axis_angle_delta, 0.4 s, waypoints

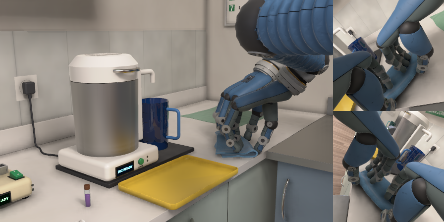R 709 -386 30, 5 8 -100, 48 87 10, 33, tips 26 46 198, 36 105 200, 7 103 200, -22 105 193. L 635 -298 30, 9 3 -100, -95 -31 -10, 32, tips 26 -46 198, 37 -103 200, 7 -103 200, -22 -104 194. Camera 144 712 371, 61 -76 -21, -78 -63 -1

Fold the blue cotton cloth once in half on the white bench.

right position: 0.0 0.1 -0.2; rotation: 0.87 -0.50 0.00 0.1; gripper: 1.8; thumb: 0.0 0.7 0.0; index: 0.0 -0.8 0.0; middle: 0.0 -0.8 0.0; ring: 0.0 -0.6 0.0
left position: 0.0 0.1 -0.3; rotation: 0.39 -0.88 0.27 0.1; gripper: 1.7; thumb: 0.0 -0.7 0.0; index: 0.0 0.8 0.0; middle: 0.0 0.8 0.0; ring: 0.0 1.0 0.0
